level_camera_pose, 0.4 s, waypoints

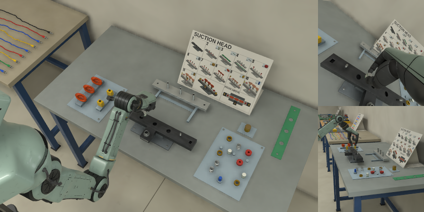R -111 1196 836, 1 100 0, 55 0 84, 3, tips 19 41 148, 21 72 150, 8 54 76, -14 51 67. Base. Camera 1326, -3 81 59, 100 4 0
R472799459501600500555500584003t500500500i500500500m500500500r500500500 B500500500

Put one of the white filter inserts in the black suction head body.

R468802462500600500553500585000t502512497i502487496
